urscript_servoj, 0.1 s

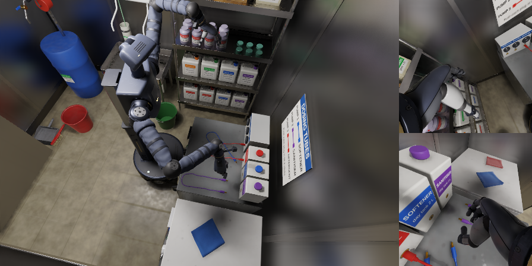R joints 75 57 -94 96 44 -87 155, 581 -399 107, 43 6 -90, -12 -98 -13, 17, tips 17 25 106, 17 69 108, 6 44 74, -10 40 66, -21 39 60. L joints -7 127 43 110 113 -75 43, 442 271 524, 0 0 -100, -100 0 0, 96, tips 15 12 123, 21 -106 124, 4 -106 125, -13 -107 122, -28 -104 102. Torso joints 779. Base. Camera 368 -807 1303, 2 49 -87, 100 1 4
servoj([1.3100, 0.9869, -1.6446, 1.6840, 0.7653, -1.5108, 2.6988]) # right
rq_move(211) # right
set_thumb([0.017, 0.025, 0.106]) # right
set_index([0.017, 0.069, 0.108]) # right
set_middle([0.006, 0.044, 0.074]) # right
set_ring([-0.010, 0.040, 0.066]) # right
set_little([-0.021, 0.039, 0.060]) # right
servoj([-0.1143, 2.2231, 0.7489, 1.9237, 1.9685, -1.3099, 0.7570]) # left
rq_move(0) # left
set_thumb([0.015, 0.012, 0.123]) # left
set_index([0.021, -0.106, 0.124]) # left
set_middle([0.004, -0.106, 0.125]) # left
set_ring([-0.013, -0.107, 0.122]) # left
set_little([-0.028, -0.104, 0.102]) # left
set_torso([0.779])
set_base([0.000, 0.000, 0.0000])

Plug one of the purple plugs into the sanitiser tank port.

servoj([1.2873, 1.0845, -1.6907, 1.6884, 0.7128, -1.4167, 2.6596]) # right
rq_move(209) # right
set_index([0.018, 0.069, 0.108]) # right
servoj([-0.1150, 2.2227, 0.7480, 1.9252, 1.9668, -1.3086, 0.7577]) # left
